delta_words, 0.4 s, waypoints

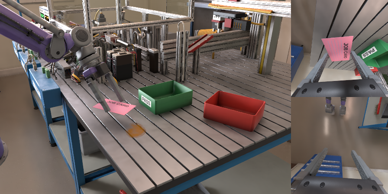R -317 140 140, 0 100 0, 86 0 51, 80. L -111 385 802, 47 85 -25, 47 0 88, 75. Camera 451, -1 41 91, 100 1 0

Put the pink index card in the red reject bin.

R right 0 L right 56 up 34 away 3 cw 1 close 3
